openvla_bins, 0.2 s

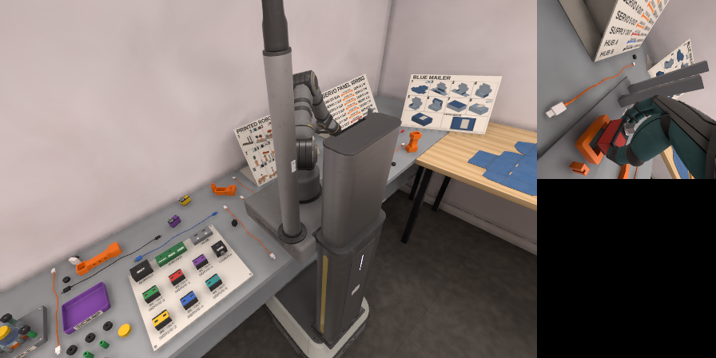R 395 -162 1284, 30 87 38, 78 -45 43, 40, tips 13 14 104, 19 66 105, 6 66 105. Base. Camera 785, -11 -78 -62

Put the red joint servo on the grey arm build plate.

128 129 128 127 129 127 79 128 128 128 128 128 128 128 128 128 128 128 128
